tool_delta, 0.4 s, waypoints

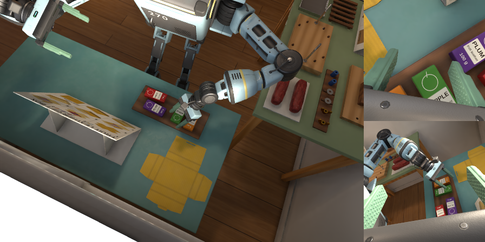R -263 579 490, 91 33 -27, -37 30 -88, 110. L 60 979 403, -57 79 -23, -37 0 93, 70. Base. Camera 1069, 8 93 37, 100 -9 0

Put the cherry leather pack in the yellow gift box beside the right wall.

R500500500 L503582504469502539494
